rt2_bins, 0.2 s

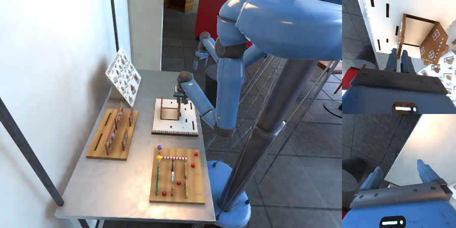R 584 -255 185, 0 0 -100, 0 100 0, 94. L 362 152 160, 30 -25 -92, 65 76 0, 16. Base. Camera -312 860 872, 55 -53 -65, -64 -76 7

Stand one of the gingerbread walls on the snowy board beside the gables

0 128 128 128 128 128 128 0 125 131 144 128 127 128 181 128 128 128
